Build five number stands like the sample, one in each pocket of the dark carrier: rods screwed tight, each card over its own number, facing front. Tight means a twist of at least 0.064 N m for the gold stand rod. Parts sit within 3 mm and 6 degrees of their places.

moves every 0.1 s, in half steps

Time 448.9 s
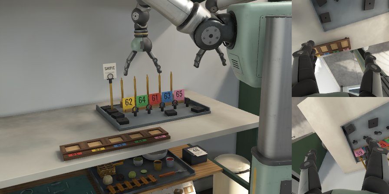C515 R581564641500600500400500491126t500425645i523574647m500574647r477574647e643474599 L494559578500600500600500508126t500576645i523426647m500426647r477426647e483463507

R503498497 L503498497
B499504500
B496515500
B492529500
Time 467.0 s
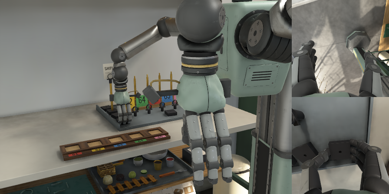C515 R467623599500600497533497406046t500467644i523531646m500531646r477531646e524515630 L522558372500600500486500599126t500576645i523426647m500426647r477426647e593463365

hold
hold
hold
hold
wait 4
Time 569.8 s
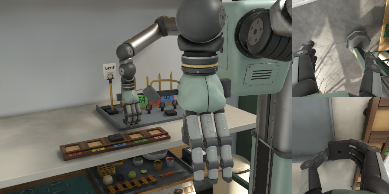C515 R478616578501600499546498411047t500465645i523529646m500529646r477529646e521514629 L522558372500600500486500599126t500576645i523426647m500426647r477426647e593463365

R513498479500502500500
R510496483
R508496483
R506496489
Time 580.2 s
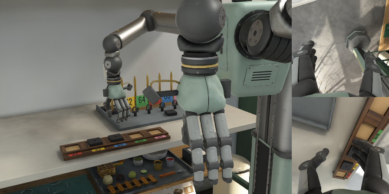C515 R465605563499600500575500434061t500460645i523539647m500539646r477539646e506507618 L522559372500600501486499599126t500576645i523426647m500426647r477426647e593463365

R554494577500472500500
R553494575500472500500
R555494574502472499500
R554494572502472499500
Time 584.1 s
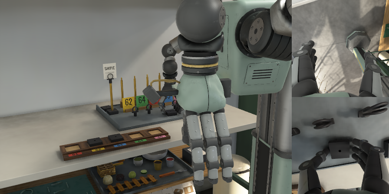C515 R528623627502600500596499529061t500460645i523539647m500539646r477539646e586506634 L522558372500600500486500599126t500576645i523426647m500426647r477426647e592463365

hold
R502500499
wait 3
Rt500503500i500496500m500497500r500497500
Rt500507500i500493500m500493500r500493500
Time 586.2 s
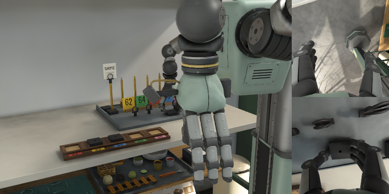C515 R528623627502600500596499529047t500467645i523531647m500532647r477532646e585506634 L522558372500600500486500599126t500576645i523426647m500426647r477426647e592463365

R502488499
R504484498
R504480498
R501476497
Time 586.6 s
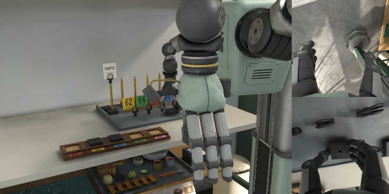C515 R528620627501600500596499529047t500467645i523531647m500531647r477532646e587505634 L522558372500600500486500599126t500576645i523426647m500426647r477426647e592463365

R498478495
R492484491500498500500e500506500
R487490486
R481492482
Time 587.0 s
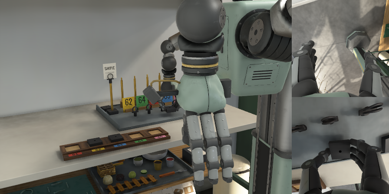C515 R526617625501600500595499530047t500467645i523531647m500531647r477532646e587506634 L522559372500600500486500599126t500576645i523426647m500426647r477426647e593463365

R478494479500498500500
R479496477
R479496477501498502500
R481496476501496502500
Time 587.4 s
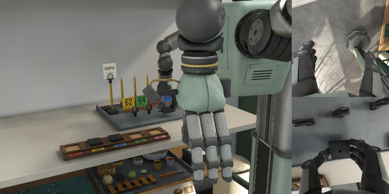C515 R521617620501600500595499531047t500467645i523531647m500531647r477532646e582507636 L522558372500600500486500599126t500576645i523426647m500426647r477426647e593463365

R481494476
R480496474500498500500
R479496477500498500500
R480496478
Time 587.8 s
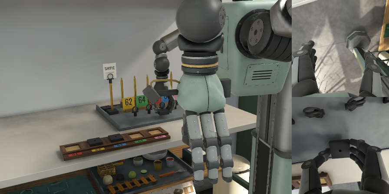C515 R517617615501600500594499533047t500467645i523531647m500531647r477532646e575508637 L522558372500600500486500599126t500576645i523426647m500426647r477426647e593463365

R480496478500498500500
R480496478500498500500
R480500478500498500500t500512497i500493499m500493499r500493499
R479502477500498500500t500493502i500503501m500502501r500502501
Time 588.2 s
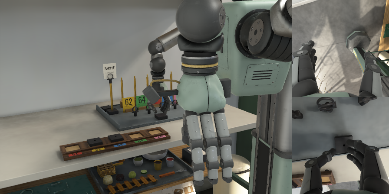C515 R512616611501600500594499534024t500481642i523523645m500523645r477524645e569509638 L522558372500600500486500599126t500576645i523426647m500426647r477426647e593463365

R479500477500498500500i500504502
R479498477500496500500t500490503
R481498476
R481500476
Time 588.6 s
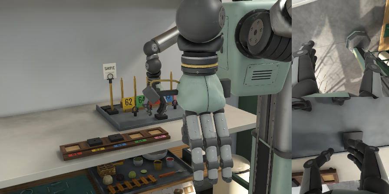C515 R507617605501600500593499536035t500473644i523526647m500526646r477526646e562511638 L522558372500600500486500599126t500576645i523426647m500426647r477426647e593463365

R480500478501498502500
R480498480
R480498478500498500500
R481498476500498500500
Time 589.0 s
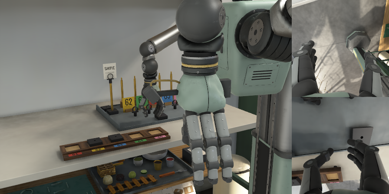C515 R502617601501600501593499537036t500472645i523526647m500526646r477526646e555513638 L522558372500600500486500599126t500576645i523426647m500426647r477426647e593463365

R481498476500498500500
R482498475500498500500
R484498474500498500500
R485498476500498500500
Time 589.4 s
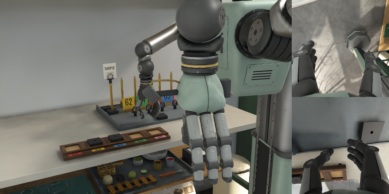C515 R498617595501600501592499539036t500472645i523526647m500526646r477526646e548515637 L522558372500600500486500599126t500576645i523426647m500426647r477426647e593463365

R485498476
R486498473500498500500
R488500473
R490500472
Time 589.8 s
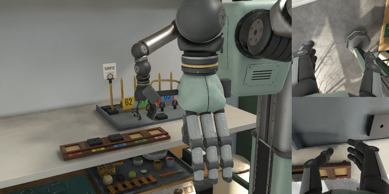C515 R494616590501600501592499540036t500472645i523526647m500526646r477526646e541517636 L522558372500600500486500599126t500576645i523426647m500426647r477426647e593463365

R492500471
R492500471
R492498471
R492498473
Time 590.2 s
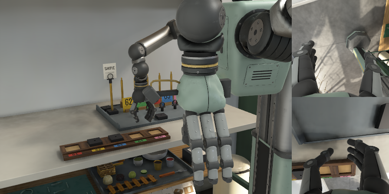C515 R492617584501600501592499540036t500472645i523526647m500526646r477526646e535518634 L522558372500600500486500599126t500576645i523426647m500426647r477426647e593463365

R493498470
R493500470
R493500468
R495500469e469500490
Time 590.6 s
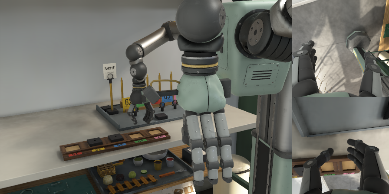C515 R490617577501600501592499540036t500472645i523526647m500526646r477526646e528520632 L522559372500600500486500599126t500576645i523426647m500426647r477426647e593463365

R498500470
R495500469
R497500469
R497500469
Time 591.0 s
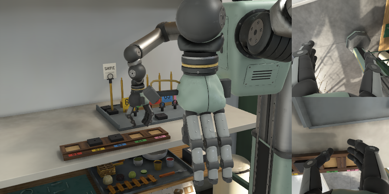C515 R489617570501600501592499540036t500472645i523526647m500526646r477526646e522521628 L522559372500600500486500599126t500576645i523426647m500426647r477426647e593463365

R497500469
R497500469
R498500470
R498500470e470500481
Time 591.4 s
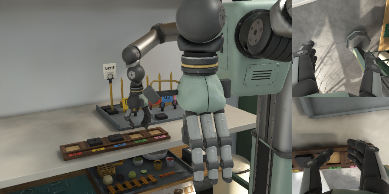C515 R488617563501600501592499540036t500472645i523526647m500526646r477526646e515522625 L522559372500600500486500599126t500576645i523426647m500426647r477426647e593463365

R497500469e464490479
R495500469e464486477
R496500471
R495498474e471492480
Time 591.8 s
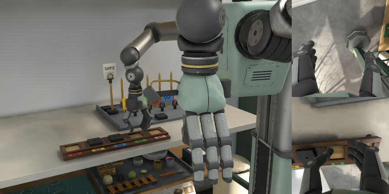C515 R486618557501600501592499540036t500472645i523526647m500526646r477526646e508521620 L522559372500600500486500599126t500576645i523426647m500426647r477426647e593463365

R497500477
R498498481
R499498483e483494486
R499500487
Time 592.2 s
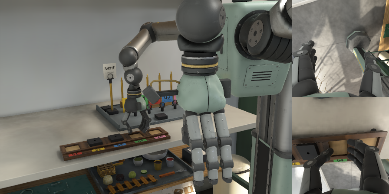C515 R486618552501600501592498540036t500472645i523526647m500526646r477526646e504520616 L522558372500600500486500599126t500576645i523426647m500426647r477426647e593463365

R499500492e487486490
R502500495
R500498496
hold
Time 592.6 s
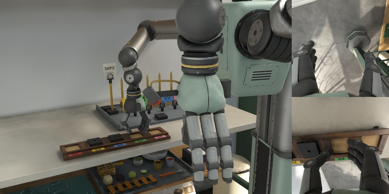C515 R485618550501600501592499540036t500472645i523526647m500526646r477526646e501518614 L522559372500600500486500599126t500576645i523426647m500426647r477426647e593463365

hold
hold
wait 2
R503494501t500496500i500504500m500504500r500503500
R503486501t500492500i500507500m500507500r500507500
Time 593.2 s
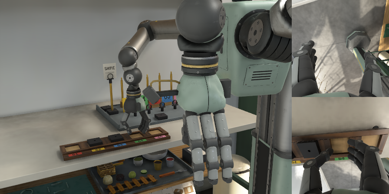C515 R485617550501600501592499540040t500471645i523528647m500528647r477528646e502518615 L522559372500600500486500599126t500576645i523426647m500426647r477426647e593463365

R503476501t500489500i500510500m500510500r500510500e500480500 Le499500498
R502470504t500490500i500509500m500509500r500509500e499470503
R502470514
R505474531
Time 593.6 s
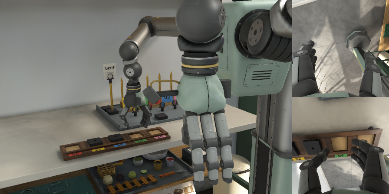C515 R485611552501600501592499540059t500461645i523538647m500537647r477537646e503513616 L522559371500600501486499599126t500576645i523426647m500426647r477426647e593463365

R508482553500502500500
R512490571500504500500
R514492581500504500500
R514490586500504500500
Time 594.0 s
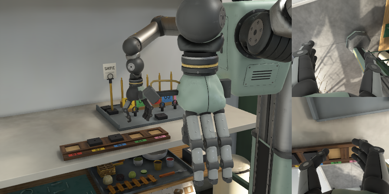C515 R487609568501600500593499538060t500460645i523538647m500538647r477538646e517513626 L522558372500600501486500599126t500576645i523426647m500426647r477426647e593463365

R514492586500504500500
R514494586500504500500
R519494583500504500500
R527494582500504500500
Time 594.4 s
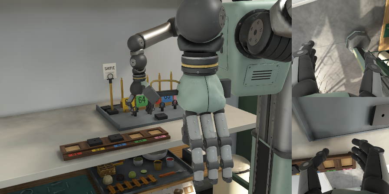C515 R491608586501600500594499535060t500460645i523538647m500538647r477538646e536515635 L522559372500600501486500599126t500576645i523426647m500426647r477426647e593463365

R536498576
R545502572
R552504564
R557506560e584492507
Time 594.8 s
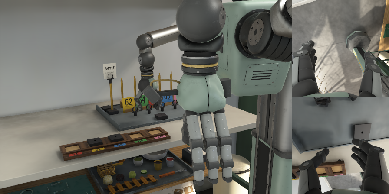C515 R501608601501600500594499534060t500460645i523538647m500538647r477538646e556517638 L522558372500600500486500599126t500576645i523426647m500426647r477426647e593463365

R558508557e580478502
R555506555e571468497 Le498498501
R549506551e563468494
R547504547e553468492
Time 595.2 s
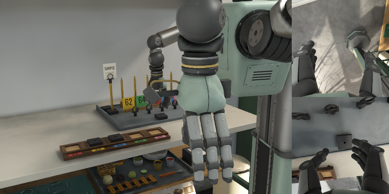C515 R512610613501600500594499534060t500460645i523538647m500538647r477538646e572511637 L522559372500600500486500599126t500576645i523426647m500426647r477426647e593463365

R536502537
R527502527
R520502515
R513500510
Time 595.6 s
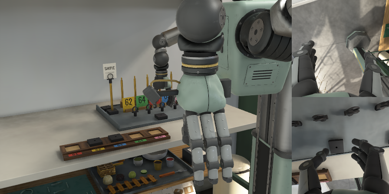C515 R517610618501600500594499534060t500460645i523538647m500538647r477538646e579508636 L522559372500600500486500599126t500576645i523426647m500426647r477426647e593463365

hold
hold
hold
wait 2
R501502497
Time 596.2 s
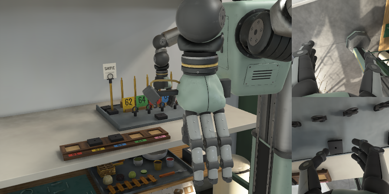C515 R517611618501600500594499534060t500460645i523538647m500538647r477538646e580508636 L522558372500600500486500599126t500576645i523426647m500426647r477426647e593463365

R500506496
R497512493
R495518489
R494522485500498500500
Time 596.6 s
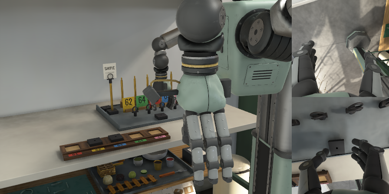C515 R516614616502600500594499534060t500460645i523538647m500538647r477538646e578508637 L522558372500600500486500599126t500576645i523426647m500426647r477426647e593463365

R493524484
R494526485
R494528487501498502500
R499526492
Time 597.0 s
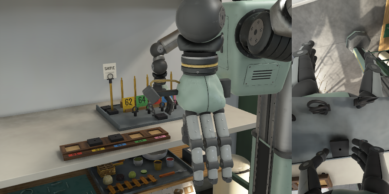C515 R514620613501600500593499536060t500460645i523538647m500538647r477538646e572509637 L522558372500600500486500599126t500576645i523426647m500426647r477426647e593463365

R500522496
R502516499
R502508499
R502502499
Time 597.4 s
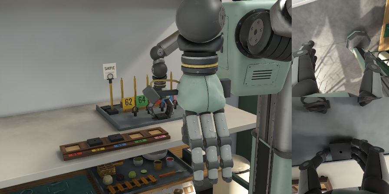C515 R514623613501600500593499536060t500460645i523538647m500538647r477538646e570510638 L522558372500600500486500599126t500576645i523426647m500426647r477426647e593463365

R502500499
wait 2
Rt500504500i500496500m500497500r500497500
Rt500507500i500493500m500493500r500493500
Rt500510500i500490500m500490500r500490500
Rt500511500i500489500m500489500r500489500
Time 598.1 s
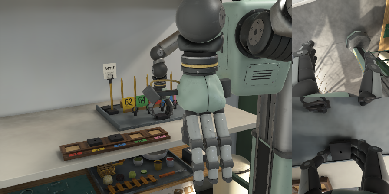C515 R514623613501600500593499536050t500465645i523533647m500533647r477533646e570510638 L522558372500600500486500599126t500576645i523426647m500426647r477426647e593463365

Rt500506499i500498500m500498500r500498500
Rt500519495i500493498m500493498r500493498
R500500500t500531488i500486495m500487496r500487496
Rt500532488i500484496m500485496r500485496
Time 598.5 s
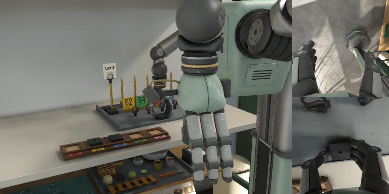C515 R514623613501600500593499536046t500468644i523532646m500532646r477532646e570510638 L522559372500600500486500599126t500576645i523426647m500426647r477426647e593463365

Rt500534487i500480495m500481495r500481495
hold
hold
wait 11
R504496498
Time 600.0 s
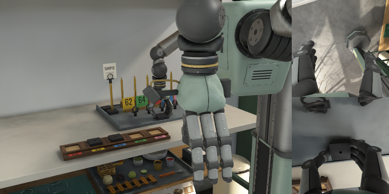C515 R514623613501600500593499536046t500468644i523531646m500531646r477531646e569510638 L522558372500600500486500599126t500576645i523426647m500426647r477426647e593463365

R504492498
R502490499500500500500
R502488499
R502488499
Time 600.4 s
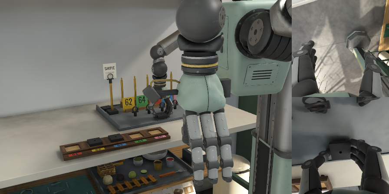C515 R515622613501600500593499536046t500468644i523531646m500531646r477531646e570510638 L522558372500600500486500599126t500576645i523426647m500426647r477426647e593463365

R502490499
R502490499
hold
hold
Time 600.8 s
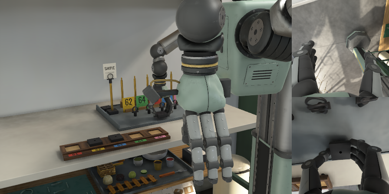C515 R515621613501600500593499536046t500468644i523531646m500531646r477531646e571509638 L522558372500600500486500599126t500576645i523426647m500426647r477426647e593463365

hold
R499498498
hold
R498496496
R495496493
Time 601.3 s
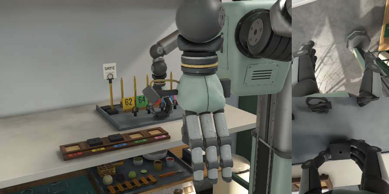C515 R514621613501600500593499536046t500468644i523531646m500531646r477531646e570510638 L522558372500600500486500599126t500576645i523426647m500426647r477426647e593463365

R492496491500498500500
R490496491
R485496491
R482496488500498500500
